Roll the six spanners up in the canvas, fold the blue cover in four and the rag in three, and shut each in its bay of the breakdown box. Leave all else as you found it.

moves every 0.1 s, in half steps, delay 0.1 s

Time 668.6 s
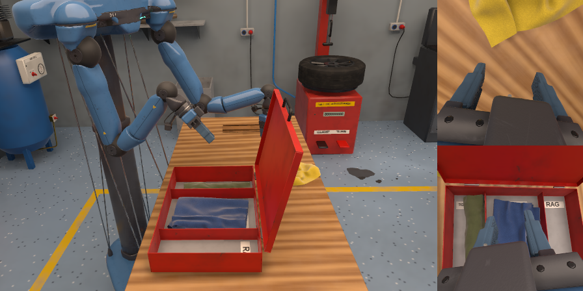C528 R488635521565574481506471404042e393647542 L556682608504600494418500443072e477638628

L513498485
hold
hold
hold
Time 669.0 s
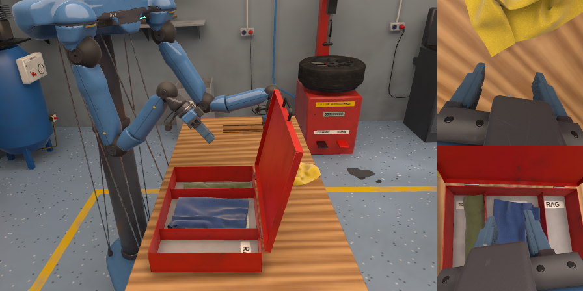C528 R488635522565574481506471404042e393647542 L558682606505600493417500444072e479637627

L506506501500508500503
L511512501503516500496
L516518501503522500500
L518522501502528499494
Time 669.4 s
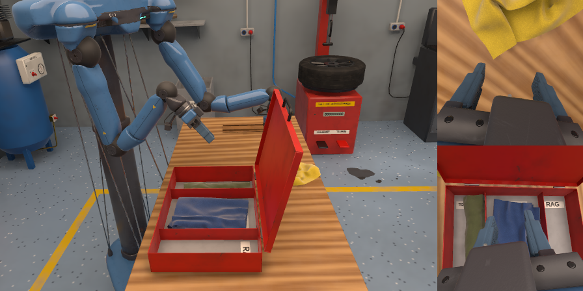C528 R488635521565574481506471404042e393647542 L560684606504600493411500454075e481636627

L517524502503532498500
L515526503504532499497
L515526503504532499500
L518526504504534499500
